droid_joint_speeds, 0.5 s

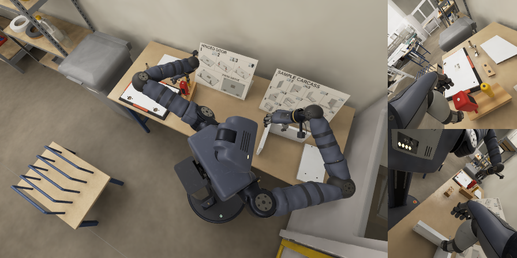R joints 86 22 -71 102 117 -82 -46, 384 28 306, 0 1 -100, -60 80 0, 68, tips 15 6 125, 21 88 125, 4 88 125, -13 89 122, -28 91 109. L joints 51 133 -68 125 -102 93 -48, 140 612 255, 0 -1 -100, 68 -73 1, 65, tips 15 -7 124, 21 -87 125, 4 -86 125, -12 -88 122, -27 -87 110. Torso joints 721. Base. Camera -95 -177 1282, 11 40 -91, 86 -50 -11

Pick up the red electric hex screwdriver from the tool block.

[0.00, 0.00, 0.00, 0.00, 0.00, 0.00, 0.00, 0.30, 0.000, 0.000, 0.000, 0.000, 0.000, 0.000, 0.000, 0.000, 0.000, 0.000, 0.000, 0.000, 0.000, 0.000, 0.000, 0.00, -0.11, -0.23, 0.04, -0.19, -0.13, 0.20, 0.33, 0.000, 0.000, 0.000, 0.000, 0.000, 0.000, 0.000, 0.000, 0.000, 0.000, 0.000, 0.000, 0.000, 0.000, 0.000, -0.001, 0.000, 0.000, 0.000]
